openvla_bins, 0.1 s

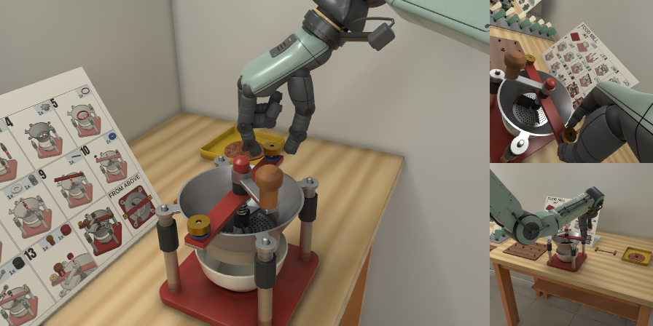R 42 -28 636, 2 86 51, -100 6 -7, 18, tips 20 30 149, 20 82 150, 8 53 89, -14 48 80. Base. Camera 482, -2 -87 -50

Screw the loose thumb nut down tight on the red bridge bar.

128 128 128 127 103 114 41 128 128 128 128 128 128 128 128 128 128 128 128 128 128 128
